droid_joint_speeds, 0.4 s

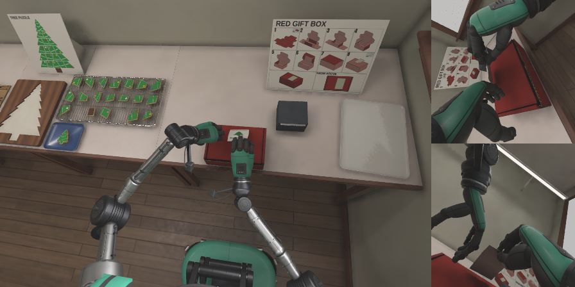R joints 21 17 -40 109 114 38 -101, 591 -34 971, 91 10 -41, 41 4 91, 0, tips 15 43 124, 22 53 124, 4 53 125, -12 47 120, -28 51 109. L joints 66 28 -51 87 58 -75 -34, 608 87 924, 28 24 -93, -34 93 14, 70, tips 15 -5 124, 21 -89 126, 4 -89 125, -12 -90 122, -28 -91 109. Torso joints 238. Base. Camera 267 -93 1764, 36 16 -92, 13 -98 -12

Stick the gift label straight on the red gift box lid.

[-0.08, 0.02, -0.02, -0.02, -0.18, -0.01, 0.17, 1.00, 0.000, 0.000, 0.000, 0.000, 0.000, 0.000, 0.000, 0.000, 0.000, 0.000, 0.000, 0.000, 0.000, 0.000, 0.000, 0.12, -0.16, -0.01, -0.31, 0.01, 0.02, -0.13, 0.27, 0.000, 0.000, 0.000, 0.000, 0.000, 0.000, 0.000, 0.000, 0.000, 0.000, 0.000, 0.000, 0.000, 0.000, 0.000, 0.000, 0.000, 0.000, 0.000]
